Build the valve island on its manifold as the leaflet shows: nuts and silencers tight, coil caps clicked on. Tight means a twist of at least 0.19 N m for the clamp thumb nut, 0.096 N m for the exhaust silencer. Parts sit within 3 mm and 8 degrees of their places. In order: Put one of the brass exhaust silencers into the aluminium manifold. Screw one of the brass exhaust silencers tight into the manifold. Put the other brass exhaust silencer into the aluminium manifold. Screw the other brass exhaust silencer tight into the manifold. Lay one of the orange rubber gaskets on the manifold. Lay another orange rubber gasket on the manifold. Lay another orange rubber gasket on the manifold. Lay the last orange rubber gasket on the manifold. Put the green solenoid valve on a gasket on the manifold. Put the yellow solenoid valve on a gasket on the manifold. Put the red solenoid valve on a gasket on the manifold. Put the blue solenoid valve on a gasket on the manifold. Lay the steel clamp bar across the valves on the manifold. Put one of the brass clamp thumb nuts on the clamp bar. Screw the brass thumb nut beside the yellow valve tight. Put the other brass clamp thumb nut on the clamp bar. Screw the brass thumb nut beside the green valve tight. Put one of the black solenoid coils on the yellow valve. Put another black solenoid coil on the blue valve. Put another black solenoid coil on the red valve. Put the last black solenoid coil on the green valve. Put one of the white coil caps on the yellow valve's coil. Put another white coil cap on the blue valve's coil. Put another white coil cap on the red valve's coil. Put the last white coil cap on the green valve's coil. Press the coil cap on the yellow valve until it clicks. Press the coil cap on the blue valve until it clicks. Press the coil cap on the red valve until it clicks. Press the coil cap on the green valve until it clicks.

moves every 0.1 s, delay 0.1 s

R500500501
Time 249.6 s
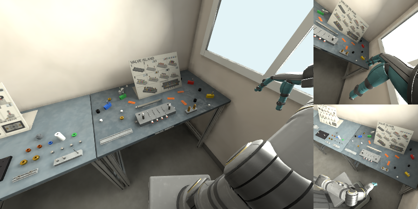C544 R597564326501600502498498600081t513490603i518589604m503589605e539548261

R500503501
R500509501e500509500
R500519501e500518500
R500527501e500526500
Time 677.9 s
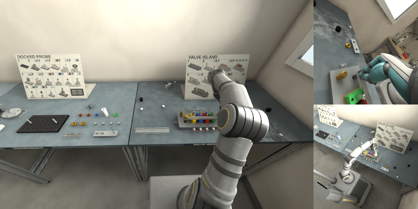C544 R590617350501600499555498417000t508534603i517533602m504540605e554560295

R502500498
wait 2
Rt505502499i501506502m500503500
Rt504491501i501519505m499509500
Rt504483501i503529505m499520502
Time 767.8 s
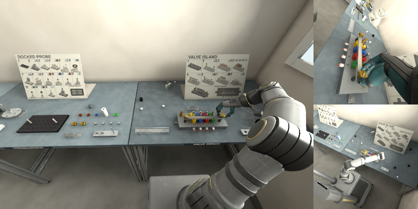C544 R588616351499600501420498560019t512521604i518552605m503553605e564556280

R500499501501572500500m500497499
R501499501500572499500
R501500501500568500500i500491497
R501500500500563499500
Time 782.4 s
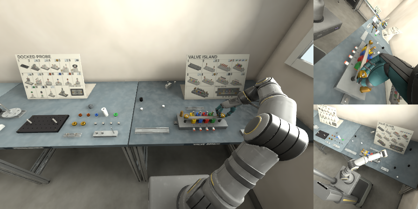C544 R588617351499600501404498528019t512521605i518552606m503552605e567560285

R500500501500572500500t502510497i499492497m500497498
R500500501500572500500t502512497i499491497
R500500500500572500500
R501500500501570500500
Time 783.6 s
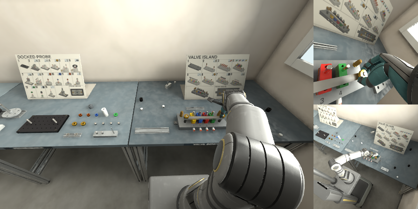C544 R590617351500600500580500560018t512524604i518554606m503554605e536548266

R501499500500568498500
R501499500500571498500
R501500500499572499500
R500500500498572499500t500509498i499488496m500496498e543534555
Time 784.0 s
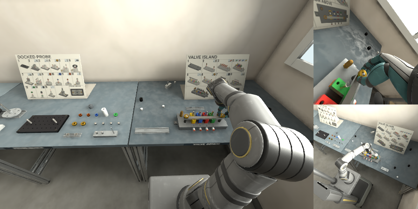C544 R590617350501600500599500488018t514523604i518554606m503553606e550551275

R500500499498572500500
R499500499498556499500
R499500500498533499500
hold
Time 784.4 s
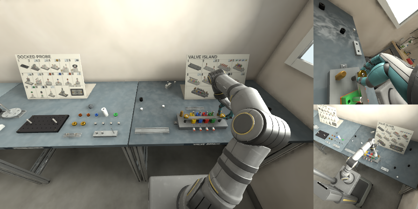C544 R590617349501600499556499417018t513522604i518552606m503552605e563562293

R499499500499503500500
hold
hold
Rt501507498i499493498m500498499
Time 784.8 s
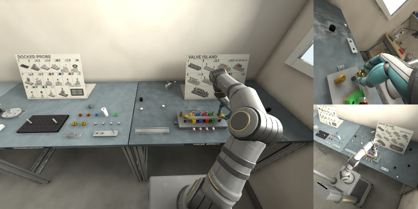C544 R590617349501600498551498414018t513522604i518552606m503552605e563563294

Rt500502500i500498500m500499500
Rt500499500i500501500m500501500
Rt500499500i500501500m500502500
Rt500498500i500502500m500502500
Rt500497500i500502500m500503500
Rt500494500i500509499m500508500
Rt500496500i499509499
Rt500498500i499506499
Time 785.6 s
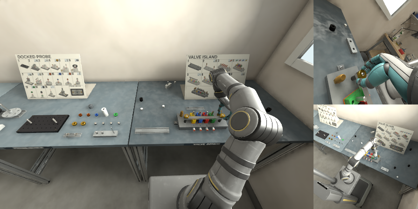C544 R590617349501600498551498414032t513516605i518561606m503560605e563563294

hold
R500500501500493500500
R501500501500473500500i500499500
R501500501500451500500
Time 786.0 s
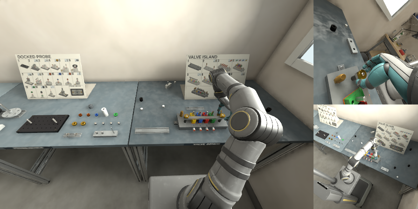C544 R590617349501600498554498416034t513516605i518563605m503562605e563563294

R500499500500435500500
R499499500500429500500
R499499500500428500500
R499500500500429500500
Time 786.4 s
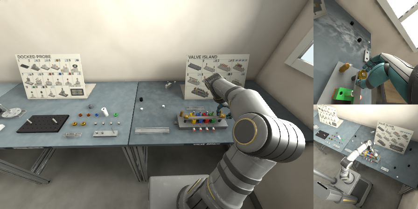C544 R591617350501600499596498473034t513516605i518562605m503562605e556554282

R499500500500432500500
R499500501500435500500
R500499501501440500500
R501498501502444500500
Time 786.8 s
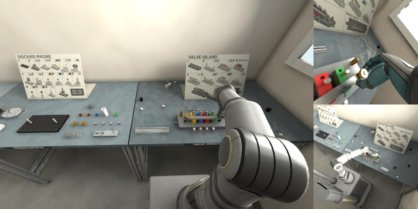C544 R590617351501600498587500549034t513516605i518562605m503562605e539548268

R501497501502447500500
R502497501502448500500
R501498502502448500500
R501499502501444501500
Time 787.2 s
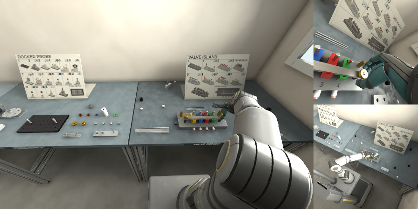C544 R589617351502600500542499591034t513516605i518562605m503562605e536548264

R500499502501438501500
R500499502501432501500
R500499501501428501500
R500499500501427501500
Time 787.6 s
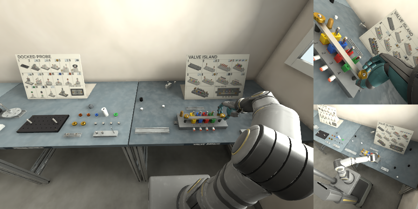C544 R589617351501600501473499596034t513516605i518562605m503562605e546549269

R501500499500427502500
R501500499500427502500e551531537
R501501499499428501500
R502500499499439501500
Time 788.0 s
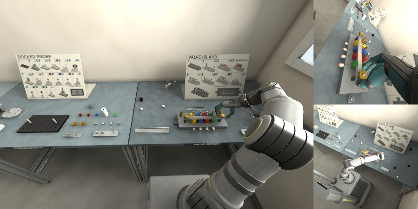C544 R588617351499600502406498534034t513516605i518562605m503562605e566559283

R501500499499461501500
R500500500499481501500
R500500500
Rt500506500i500495500m501495500
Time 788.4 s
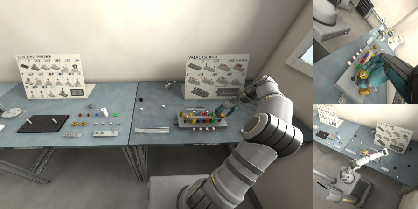C544 R588617350498600501400498500034t513516605i518562605m503562605e571564289

hold
Rm500495500
Rt500505500i500495500m500495500
Rt499500500i500496500m500495500
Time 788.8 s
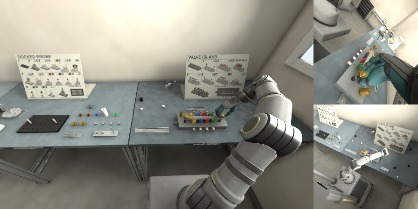C544 R588617350498600501400498499024t513521605i518557605m504557605e571565289

Ri500495500m500495500
Rt500499500i500497500m500495500
Rt500505499i500499500m500500499
Rt501511498i500497499m500499499
Rt501514496i500494498m500498498
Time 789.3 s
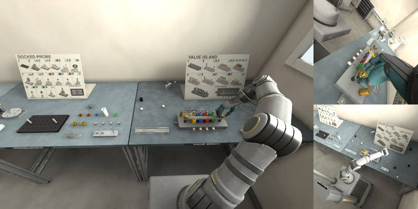C544 R588617350498600501400498500021t513520605i518554606m503553606e571564289

R500500500500511500500
R499500500500532499500t501512497i500493498m500496499
R499499500500554499500
R499499501500567500500
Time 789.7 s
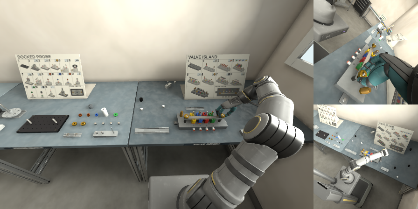C544 R588617350498600501401498511018t513523604i518553605m503554605e570563287

R499499501500571500500
R499500501500572500500
R499500501501572500500
R500500501501572500500
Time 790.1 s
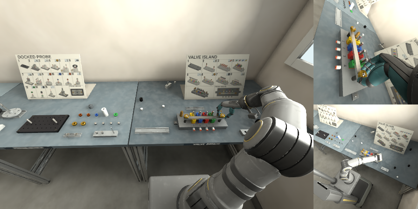C544 R588617351500600501438499578018t512522604i518553605m503553605e557552275

R500500501501570500500
R500500500500565500500
R500500500500560500500
R500500501500555499500t503511498i499493498m501495498
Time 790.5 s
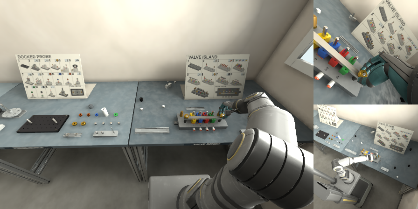C544 R589617351500600501514499599018t512523604i519553605m503554606e541548266

R500500501500553499500
R500500501500552499500
R501500501500555499500
R501500501499559499500
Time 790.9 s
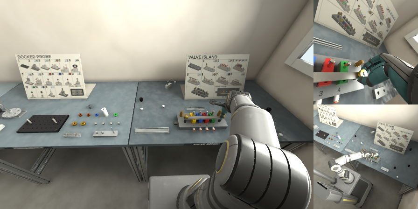C544 R590617351501600500570499572018t512524605i518555606m504555606e536548264

R502499501500564498500e539505527
R502499500500568498500
R502499500500571498500t502509497i499490497m500493497
R501500500500573499500
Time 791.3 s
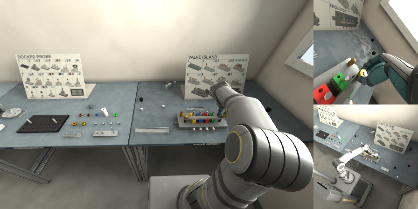C544 R590617350501600500600499509018t513524605i519555606m504555605e546549272

R501500500499573499500
R500500499498572499500i499492497m500495498
R499500499498556499500
R499500500498533500500
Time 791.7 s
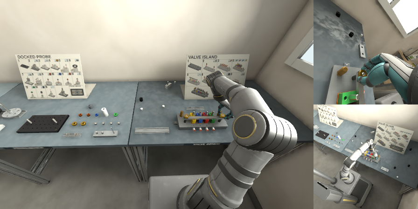C544 R590617350500600500573500432018t514523605i518554605m503553605e560558289

hold
R499500500499503500500
hold
hold
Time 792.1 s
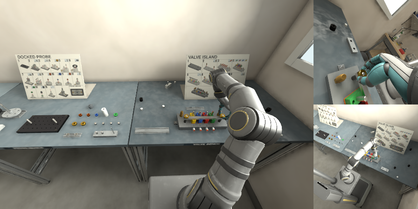C544 R590617349500600498551498414018t514523604i518554605m503553605e562563295

Rt500507499i499495499m500498500
Rt500502500i500499500m500499500
Rt500499500i500501500m500501500
R500500500t500499500i500501500m500501500
Rt500498500i500502500m500502500
Rt500497500i500502500m500503500
Rt499494500i500506500m500507500
Rt499495500
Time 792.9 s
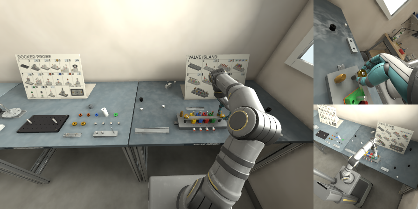C544 R590617349501600498551498414023t515521605i518557605m503555605e563563295

Rt499497500m500505500
hold
Rt499500500i499500500
Ri499500500
R500499500500494500500e502498496
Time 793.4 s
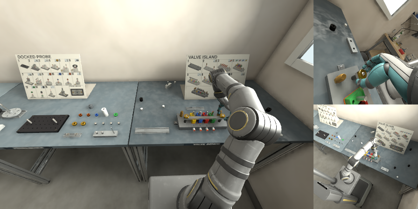C544 R590617349501600498551498414033t513516605i518562605m503562605e563563295

R500499501500473500500
R500499501500452500500
R500499501500437500500
R500499500500431500500
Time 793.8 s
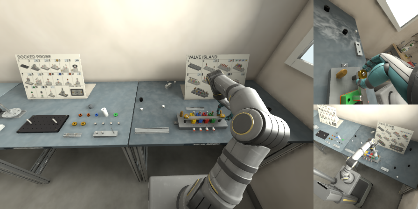C544 R590617350501600498576498436033t513516605i517562605m503562605e561560290

R500499500500430500500
R499499500500430500500
R498500500500432500500
R499500500500435500500
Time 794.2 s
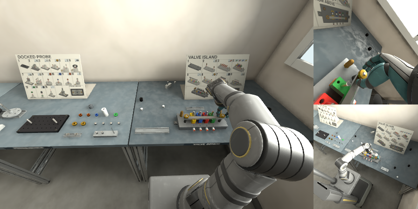C544 R590617351501600499599499511033t513516605i517562605m503562605e548550274

R500499500501440500500
R501498501502445500500
R502497501502449500500
R502498501502450500500
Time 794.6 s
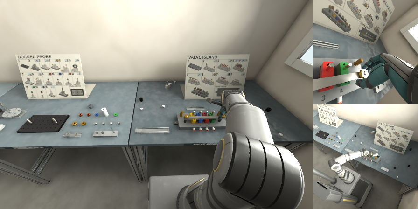C544 R589618351501600499569500572033t513516605i517562605m503562605e535548265

R502499501501449500500
R501500501501445501500
R500499502501438501500
R500499502502445501500
